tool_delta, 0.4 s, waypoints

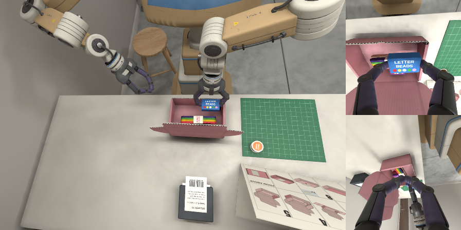R -182 603 332, 51 83 -23, 43 -1 90, 0, tips 0 -4 146, 0 7 147. L 50 670 284, -1 98 -20, 100 0 -8, 64, tips 0 43 146, 0 -38 146. Base. Camera 1573, -14 93 34, 99 15 0

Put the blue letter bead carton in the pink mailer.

R500500500t500511494i500481491 L501459506501499499485t500485498i500522496 B500500500
